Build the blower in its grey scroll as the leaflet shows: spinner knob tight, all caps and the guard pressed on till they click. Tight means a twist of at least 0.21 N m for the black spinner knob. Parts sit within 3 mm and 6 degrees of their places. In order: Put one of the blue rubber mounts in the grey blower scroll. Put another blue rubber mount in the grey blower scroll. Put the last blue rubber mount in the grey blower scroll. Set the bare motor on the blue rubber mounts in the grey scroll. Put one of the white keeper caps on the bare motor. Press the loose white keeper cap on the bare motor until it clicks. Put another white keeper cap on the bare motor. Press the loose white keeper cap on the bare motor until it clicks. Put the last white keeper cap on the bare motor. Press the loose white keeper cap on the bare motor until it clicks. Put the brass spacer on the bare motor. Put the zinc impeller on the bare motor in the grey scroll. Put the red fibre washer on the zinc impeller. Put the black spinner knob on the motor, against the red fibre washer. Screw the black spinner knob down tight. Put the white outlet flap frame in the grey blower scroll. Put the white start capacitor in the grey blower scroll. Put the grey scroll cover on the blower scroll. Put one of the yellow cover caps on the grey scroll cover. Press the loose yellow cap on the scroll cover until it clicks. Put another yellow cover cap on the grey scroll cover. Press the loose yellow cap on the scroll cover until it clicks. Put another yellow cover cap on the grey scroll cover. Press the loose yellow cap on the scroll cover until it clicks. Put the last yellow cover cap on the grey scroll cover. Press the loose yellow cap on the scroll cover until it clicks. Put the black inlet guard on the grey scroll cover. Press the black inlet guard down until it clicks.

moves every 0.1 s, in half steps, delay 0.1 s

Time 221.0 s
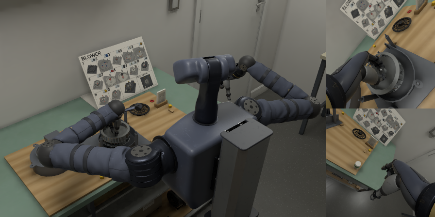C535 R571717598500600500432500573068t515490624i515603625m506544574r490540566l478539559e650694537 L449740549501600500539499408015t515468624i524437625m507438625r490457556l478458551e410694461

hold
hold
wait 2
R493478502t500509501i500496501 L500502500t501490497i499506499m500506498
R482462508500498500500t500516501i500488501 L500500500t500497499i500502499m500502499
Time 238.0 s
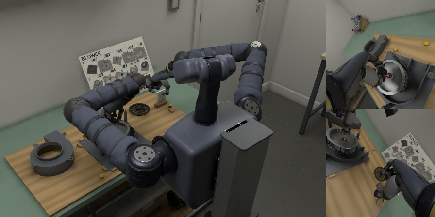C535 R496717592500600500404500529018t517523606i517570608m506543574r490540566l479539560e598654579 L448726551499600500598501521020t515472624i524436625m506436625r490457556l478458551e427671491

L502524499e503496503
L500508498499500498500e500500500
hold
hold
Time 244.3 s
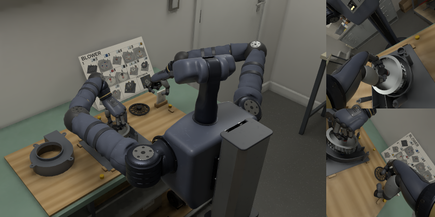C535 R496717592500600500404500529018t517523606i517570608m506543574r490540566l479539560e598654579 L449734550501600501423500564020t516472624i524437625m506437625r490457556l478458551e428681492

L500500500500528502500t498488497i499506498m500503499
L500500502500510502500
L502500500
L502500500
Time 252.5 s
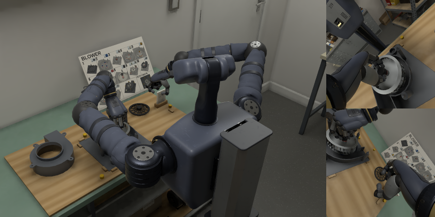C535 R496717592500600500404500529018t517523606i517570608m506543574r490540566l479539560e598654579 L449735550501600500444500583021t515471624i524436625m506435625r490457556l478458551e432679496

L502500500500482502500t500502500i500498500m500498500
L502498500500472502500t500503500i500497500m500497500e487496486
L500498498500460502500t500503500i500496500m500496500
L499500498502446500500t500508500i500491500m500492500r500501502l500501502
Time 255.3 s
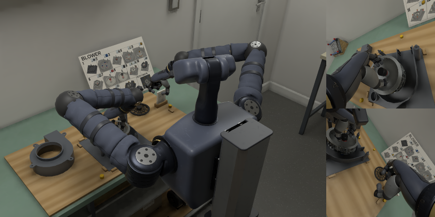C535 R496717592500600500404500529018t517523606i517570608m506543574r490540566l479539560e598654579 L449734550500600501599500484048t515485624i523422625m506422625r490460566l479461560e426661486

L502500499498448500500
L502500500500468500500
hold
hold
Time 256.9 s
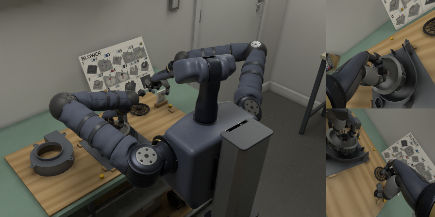C535 R496717592500600500404500529018t517523606i517570608m506543574r490540566l479539560e598653579 L449735550500600499578500437021t516472624i524436625m506435625r490460561l479460555e420659478

L500498498500598500500r500500497l500500498e461506424
L499500498500596498500l500500498e470500431
L499500498500586498500
L499500498500576498500r500499498l500499498e492488467
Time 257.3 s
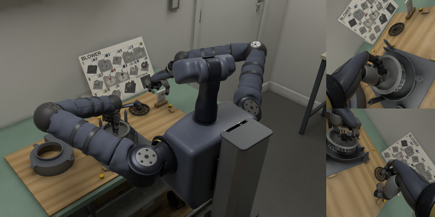C535 R496717592500600500404500529018t517523606i517570608m506543574r490540566l479539560e598654579 L449735550499600499511499401021t516471624i523435625m507435625r490460558l479460553e412659461

L498500500500568498500
L500500502500562498500
L500500502500560498500i500505499r499498499l500499499e481560487
L498500500500564500500
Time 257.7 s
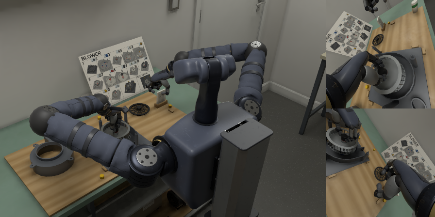C535 R496717592500600500404500529018t517523606i517570608m506543574r490540566l479539560e598654579 L449735550499600500469499405021t516471624i523435625m507435625r491459557l478459551e411659459

L498500500500572500500
L500500500500578500500
L500500500500584500500
L500500500500592500500
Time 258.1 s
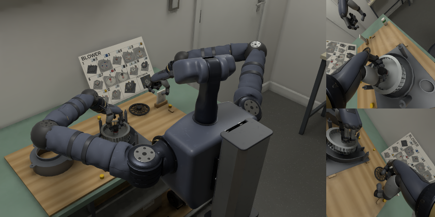C535 R496717592500600500404500529018t517523606i517570608m506543574r490540566l479539560e598654579 L449735550499600500424499435021t516471624i524435625m507435625r490458556l478458551e409674460

L500500500500598500500e533526574
L500500500500600500500
L500500500500598502500
L500500500500598502500e555498586
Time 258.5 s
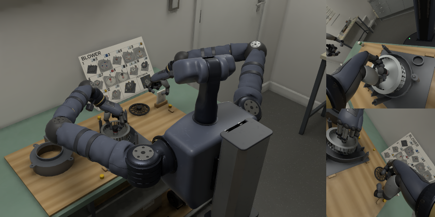C535 R496717592500600500404500529018t517523606i517570608m506543574r490540566l479539560e598654579 L449735550500600501400500502021t516471624i524435625m507435625r490458556l478458551e415681475

L500500500500596502500e560486581
L500500498500586502500
L500500498500574502500
L500500500500560502500e538490536
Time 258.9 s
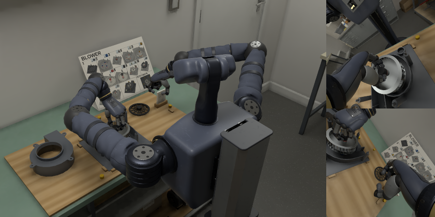C535 R496717593500600500404500529018t517523606i517570608m506543574r490540566l479539560e598653579 L449735550501600501427500568021t515472624i524436625m507435625r490458556l478458551e428680493

L500500500499542504500
L500498500499522504500
L500498500500508502500
hold
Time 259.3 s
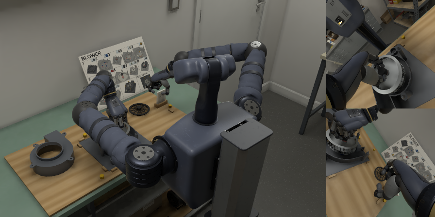C535 R496717592500600500404500529018t517523606i517570608m506543574r490540566l479539560e598654579 L449735550500600500442500581021t516472624i524436625m507435625r490458556l478458551e432679496

hold
L500500498500496500500t500493498i499503499m500504499
L500500498500492500500t500498500i500501500m500501500
L500500500500484500500t500501500i500499500m500499500
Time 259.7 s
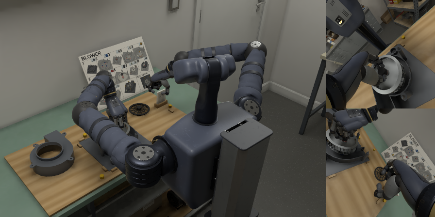C535 R496717592500600500404500529018t517523606i517570608m506543574r490540566l479539560e598654579 L449735550500600500440500580021t515472624i524436625m507435625r490458556l478458551e432679496

L500500500500474500500t500502500i500497500m500497500
L500500500500460500500t500503500i500496500m500496500
L499500498500446500500t500504500i500495500m500495500
Re500500500 L499500498502430500500t500511500i500489500m500490500r500502503l500501501e453498449
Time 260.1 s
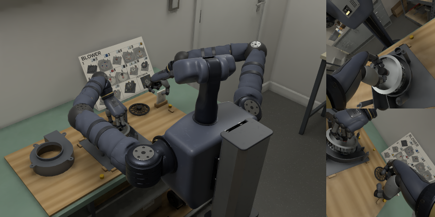C535 R496717593500600500404500529018t517523606i517570608m506543574r490540566l479539560e598654579 L449735550500600500419500559029t515475624i524432625m507431625r490458556l478458551e427680491

L499500498502416500500m500491500r500502506l500502505
L499500498500404500500t500507500r500501505l500501504e443496422
L498500500500396498500r500500503l501501506
L498500500502392499500r500500502e449482407
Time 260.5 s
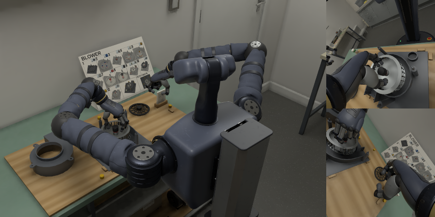C535 R496717592500600500404500529018t517523606i517570608m506543574r490540566l479539560e598653579 L449735550499600499400499494047t515485624i524422625m507422625r490459561l478460555e415679475

L500498498502392499500r500500502l501501504
L502498499502402499500r500500502l500500502
L502498500502414499500r500500502e486442447
L500500500502422500500r500500502
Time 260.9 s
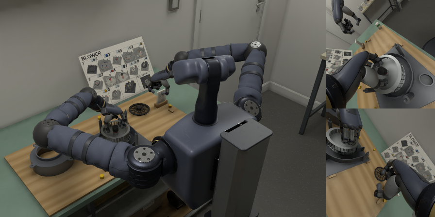C535 R496717592500600500404500529018t517523606i517570608m506543574r490540566l479539560e598654579 L449735550500600500425499434048t515485625i524422625m507422625r490459564l478461559e410675463

L500500500502432500500r500500502
L502500499500440500500e516430500
L500498500500444500500e516446504
L502498500500444500500e506480501
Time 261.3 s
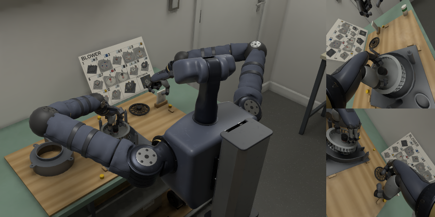C535 R496717592500600500404500529018t517523606i517570608m506543574r490540566l479539560e598653579 L449735550499600500466499406048t515485625i524422625m507422625r490459566l478461559e411659459

L502500499500444500500e499506504
L500500500500440500500
L498500501500430500500
L500500502502420500500
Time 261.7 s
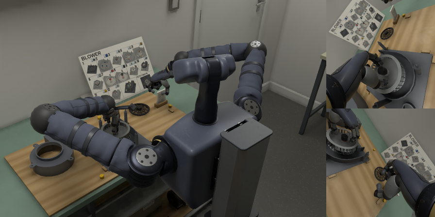C535 R496717592500600500404500529018t517523606i517570608m506543574r490540566l479539560e598653579 L449735550500600499516499401048t515485625i524422625m507422625r490459566l478461559e412658462

L502500500502408500500e527496558
L502500500500396500500
L500500502500392500500e549494586
L500500502500394500500
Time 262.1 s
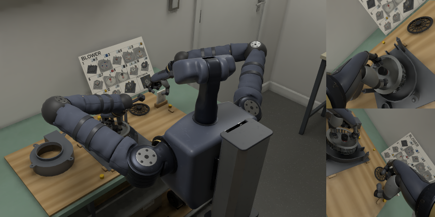C535 R496717592500600500404500529018t517523606i517570608m506543574r490540566l479539560e598654579 L449735550500600500572500430048t515485625i524422625m507422625r490459566l478461559e417658471

L500502500498402501500
L502502499498414500500e545512561
L500500498498432500500
L500500498498448500500
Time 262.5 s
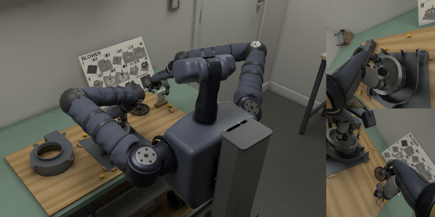C535 R496717592500600500404500529018t517523606i517570608m506543574r490540566l479539560e598653579 L449735550500600501600500491048t515485625i524422625m507422625r490459566l478461559e427659487

L500500498498468500500
hold
hold
L500502500500500500500
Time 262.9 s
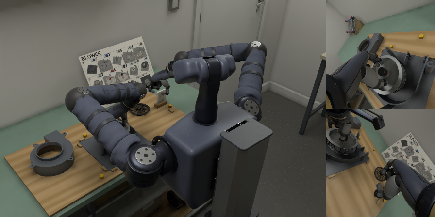C535 R496717592500600500404500529018t517523606i517570608m506543574r490540566l479539560e598654579 L449735550500600500599500511048t515485625i524422625m507422625r490459566l478461559e430661491

hold
Lt500494500i500505500m500506500
L500498500500504500500t500488500i500512500m500512500
L500498500500506500500t500488500m500512500
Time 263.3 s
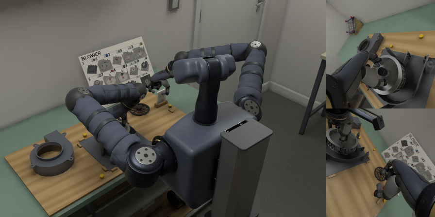C535 R496717592500600500404500529018t517523606i517570608m506543574r490540566l479539560e598654579 L449735550500600500599500511042t515482625i524425625m507425625r490459566l478461559e430661491

L500500500500508500500t500495500i500504500m500504500
L500500498500514500500t500495499i499502500m500502499r500500499
L500500498500522500500t501492497i499503499m499504498r500500497l501500498
L500500500500532500500t501489497i499505499m499505498
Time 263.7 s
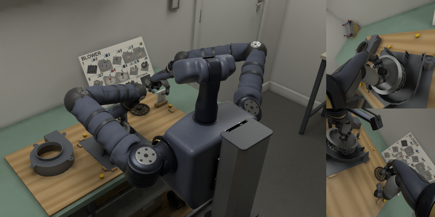C535 R496717592500600500404500529018t517523606i517570608m506543574r490540566l479539560e598654579 L449735550500600500600500502025t515473624i524433625m507433625r490459565l478461559e429661490

L498498500500546500500r500500497l501499497e482484473
L498498500500562500500i500504499m500504499r500500497
L498498500500578500500t499491498l501500498
L498498500500588500500r500500497l500500498e455492433
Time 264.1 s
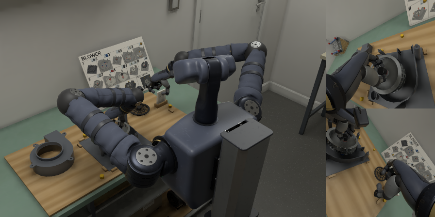C535 R496717592500600500404500529018t517523606i517570608m506543574r490540566l479539560e598654579 L449735550500600499590500456022t516472624i524435625m506436624r490459561l479460556e423658481

L499500498500596500500t499490498l500500498
L500500498500600500500r500499497l500500498e456500421
L500498498500600498500i499504499r500499497l500499498
L500498500500596498500e471504435
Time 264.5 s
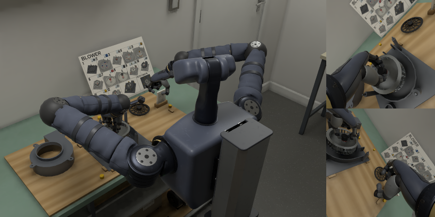C535 R496717592500600500404500529018t517523606i517570608m506543574r490540566l479539560e598654579 L449735550499600499546499411021t517471624i524434625m506435624r490459559l479460553e416658470

L500500500502584499500
L500500500502572499500t498492498i499505499m500505499r500499499l500499498e496484474
L500500500500564498500
L500498500500558500500
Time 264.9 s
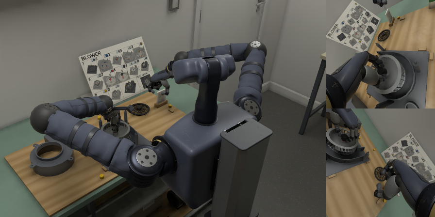C535 R496717592500600500404500529018t517523606i517570608m506543574r490540566l479539560e598654579 L449735550499600500487500401021t516471624i523434625m506435625r490458557l478458551e412657460

L498500501500556500500e489532495
L498500501500560500500
L500498500500566500500
L500498500500574500500
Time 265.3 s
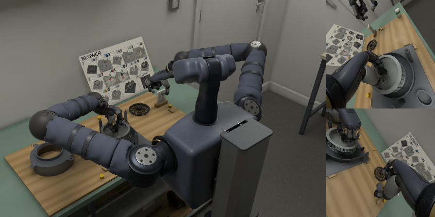C535 R496717592500600500404500529018t517523606i517570608m506543574r490540566l479539560e598653579 L449735550499600500441499419021t516471624i523435625m506435625r490458556l478458551e409667459

L500500502500582500500e505556536
L500500500500590500500
L500500500500596500500e528534571
L500500500500600500500
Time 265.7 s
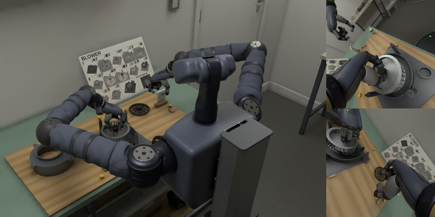C535 R496717592500600500404500529018t517523606i517570608m506543574r490540566l479539560e598653579 L449735550499600500404500472021t516471624i523435625m506435625r490458556l478458551e412677470

L500500500500602500500e549514586
L500500500500602502500
L502500500500600502500e563500586
L502500500500592502500
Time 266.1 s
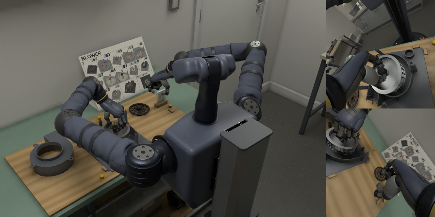C535 R496717592500600500404500529018t517523606i517570608m506543574r490540566l479539560e598653579 L449735550501600501411500545021t516472624i523435625m506436625r490458556l478458551e424679487

L500500500499584504500t498490497r499499499
L500500500499568504500e544492546
L502500500499552504500
L502498500499532504500
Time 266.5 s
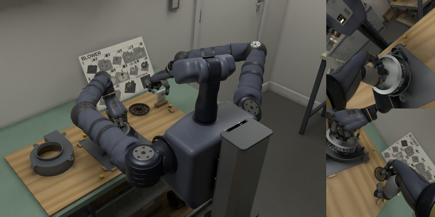C535 R496717592500600500404500529018t517523606i517570608m506543574r490540566l479539560e598654579 L449735550501600500441500581021t515472624i523435625m506436625r490457556l478458550e431679495

hold
hold
L500500500501498502500t498491498
L500500500501492502500t499496499i500501500m500502499
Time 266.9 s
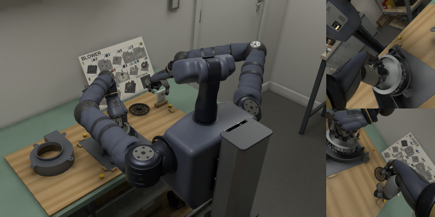C535 R496717592500600500404500529018t517523606i517570608m506543574r490540566l479539560e598654579 L449735550501600500449500586021t515472624i523435625m506436625r489457556l478458550e434679498

L500500498501482502500t500501500i500499500m500499500
L500500498500474502500t500502500i500498500m500498500
L500500500500460500500t500502500i500497500m500497500e480498481
L498500500500446500500t500503500i500496500m500496500
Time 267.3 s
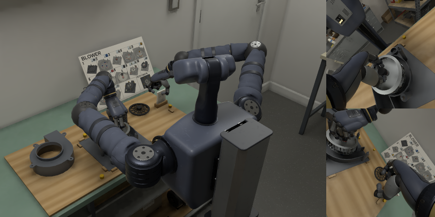C535 R496717592500600500404500529018t517523606i517570608m506543574r490540566l479539560e598654579 L449735550500600500437500577025t515474624i523434625m506435625r489457556l478458550e432679496

L498498500500430500500t500509500i500490500m500490500r500501502l500501501
L498500500502418500500t500510500i500490500m500489500r500502506l501502505e447502439
L498500500502406500500r500501505l500502504
L499500498502398500500r500501503l501502506e439490413
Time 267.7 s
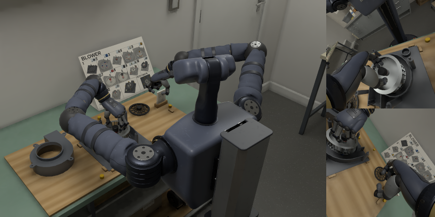C535 R496717592500600500404500529018t517523606i517570608m506543574r490540566l479539560e598654579 L449735550499600500406499533044t515483624i523424625m506424625r490459559l478460553e423679487

L499500498502392499500r500500502
L499498498502392499500l501500504e453480408
L500498498502396499500r500500502l501500502
L502498500502400499500r500500502l500500502e481440435
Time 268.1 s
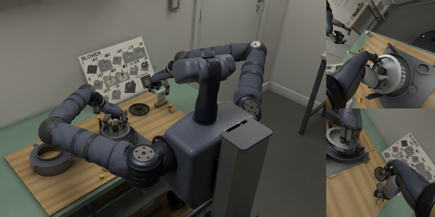C535 R496717592500600500404500529018t517523606i517570608m506543574r490540566l479539560e598653579 L449735550499600500410499455048t515485624i523422625m506422625r490459562l479461558e412677468

L502500500502414499500r500500502
L500498500502430500500r500500502e508426484
L500500500500438500500
L500500500500442500500
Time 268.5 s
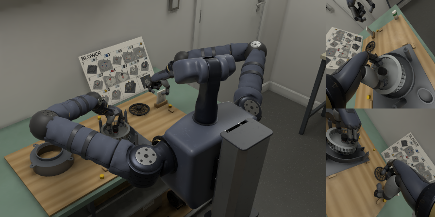C535 R496717592500600500404500529018t517523606i517570608m506543574r490540566l479539560e598654579 L449735550499600500452500412048t515485624i523422625m506422625r490459565l478461560e410663459

L500500498500448500500r500501501
L502500499500450500500e516466510
L502500499500444500500e495518503
L500500500500430500500e483552504
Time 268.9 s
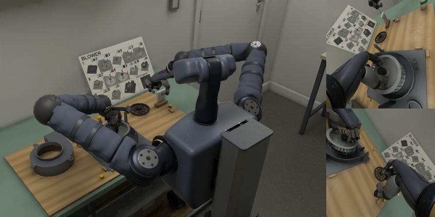C535 R496717592500600500404500529018t517523606i517570608m506543574r490540566l479539560e598653579 L449735550500600499489499401048t515485624i523422625m506422625r490460566l478461560e415650461

L496498501502418500500
L497498503502406500500
L503498503500396500500
L504500501500394500500
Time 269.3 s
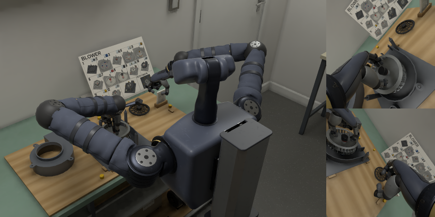C535 R495717592500600500404500529018t517523606i517570608m506543574r490540566l479539560e598654579 L449735550500600500551500414048t515485624i523422625m506422625r490460566l478461560e414658466

L500500502500398502500e549500582
L500502500498408501500
L502500499498422500500
L502500499498440500500e533508543
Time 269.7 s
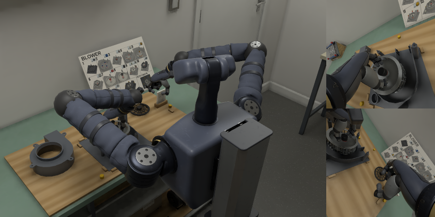C535 R496717592500600500404500529018t517523606i517570608m506543574r490540566l479539560e598654579 L449735550500600501595500469048t515485624i523422625m506422625r490460566l478461560e423659482

L500500500498456501500
L500500500500476502500
L500500500500492500500
hold
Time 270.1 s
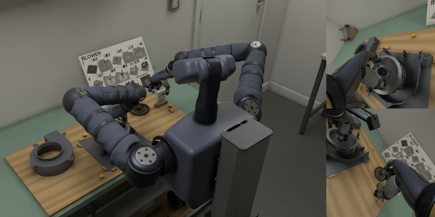C535 R496717592500600500404500529018t517523606i517570608m506543574r490540566l479539560e598654579 L449735550499600500600501496048t515485624i523422625m506422625r490460566l478461560e428660489

hold
L500500498500504500500t500495500i500505500m501504500
L500500498500506500500t500488500i500511500m501511500
L500500500500510500500t500488500i500511500m500511500
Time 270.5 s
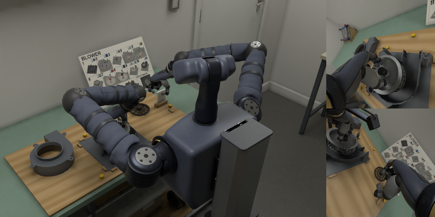C535 R496717592500600500404500529018t517523606i517570608m506543574r490540566l479539560e598654579 L449735550500600500600500494044t515483624i523425625m506424625r490460566l478461560e428660489

L500500500500512500500t500489500i500510500m500511500
L500500500500518500500t500498500i500501500m500501500l501500499
L500500500500528500500t501495498i500502499m500502499r500499498l501499498
L498500500500542500500t501491497i500503499m500503498r500500497l501500497
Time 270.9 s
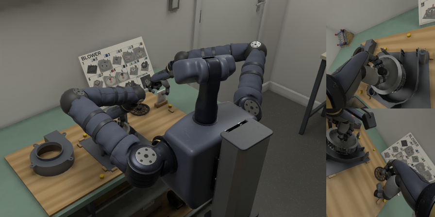C535 R496717592500600500404500529018t517523606i517570608m506543574r490540566l479539560e598654579 L449735550500600500598500479024t515473624i523434625m506434625r490460566l479461559e426660486

L498500500500554500500l501500497e474488463
L498498500500568500500t500491498i500504499r500500497l501500497
L498498500500582500500t499491498r500500497e460492436
L498500500500590500500m500503499l500500498
